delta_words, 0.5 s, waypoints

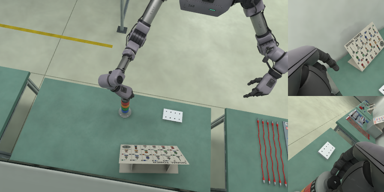R -4 1133 505, 0 100 -1, 100 0 -7, 28, tips 15 26 124, 22 68 125, 5 69 125, -11 40 66, -27 37 60. L 671 898 462, -22 97 12, 38 -3 93, 48, tips 15 -3 124, 24 -90 126, 5 -43 74, -11 -40 66, -27 -38 59. Base. Camera 1452, 9 91 41, 99 -10 0

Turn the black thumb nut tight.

R up 2 away 1 ccw 27 close 1t500500500i500499500r500500500l500500499 L up 1 tipnear 1 tipleft 1 open 1t500500500i500500500m500500500r500500499l500500500 B500500500
